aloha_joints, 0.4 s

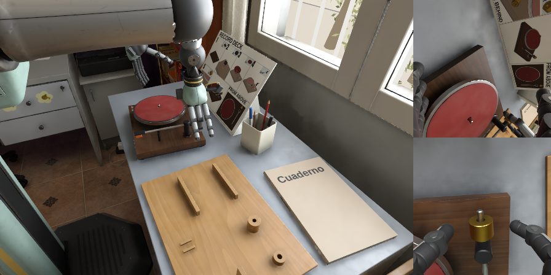R joints 92 10 -111 84 -70 3 -99, 537 -27 91, 0 0 -100, -12 -99 0, 66, tips 0 -43 145, 23 102 129, 0 41 146, -23 101 131. L joints 91 83 -110 128 -35 -15 -90, 499 278 163, 51 -35 -79, 65 -44 62, 126, tips 0 75 145, 23 -74 147, 0 -74 147, -23 -74 147. Torso joints 722. Base. Camera 260 -687 592, 34 70 -63, 90 -44 0
[1.583, 1.441, -1.922, 2.232, -0.616, -0.262, -1.566, 1.00, 0.000, 0.075, 0.145, 0.023, -0.074, 0.147, 0.000, -0.074, 0.147, -0.023, -0.074, 0.147, 1.601, 0.179, -1.930, 1.460, -1.222, 0.060, -1.730, 0.52, 0.000, -0.043, 0.145, 0.023, 0.102, 0.129, 0.000, 0.041, 0.146, -0.023, 0.101, 0.131, 0.722, 0.000, 0.000, 0.000]

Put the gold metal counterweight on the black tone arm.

[1.583, 1.441, -1.922, 2.232, -0.616, -0.262, -1.566, 1.00, 0.000, 0.075, 0.145, 0.023, -0.074, 0.147, 0.000, -0.074, 0.147, -0.023, -0.073, 0.147, 1.623, 0.186, -1.917, 1.473, -1.241, 0.075, -1.725, 0.53, 0.000, -0.043, 0.145, 0.023, 0.102, 0.129, 0.000, 0.041, 0.146, -0.023, 0.103, 0.129, 0.722, 0.000, 0.000, 0.000]
